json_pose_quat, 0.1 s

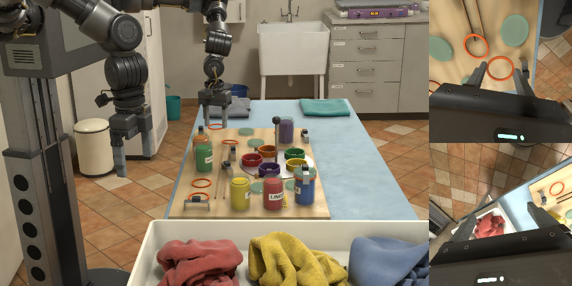R 499 -396 1068, 0 0 -100, 0 100 0, 110. L 437 290 923, 0 -1 -100, -100 9 0, 58. Base. Camera 1059 -1341 1522, -34 87 -36, 94 35 -4
{"right": {"position": [0.499, -0.396, 1.068], "rotation": [0.000, 0.000, -1.000, 0.000], "gripper": 0.110}, "left": {"position": [0.437, 0.290, 0.923], "rotation": [0.001, 0.674, -0.739, 0.004], "gripper": 0.058}, "base": [0.000, 0.000, 0.000]}

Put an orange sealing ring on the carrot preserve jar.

{"right": {"position": [0.500, -0.397, 1.067]}, "left": {"position": [0.441, 0.240, 0.952], "rotation": [0.003, 0.699, -0.715, 0.000], "gripper": 0.050}}
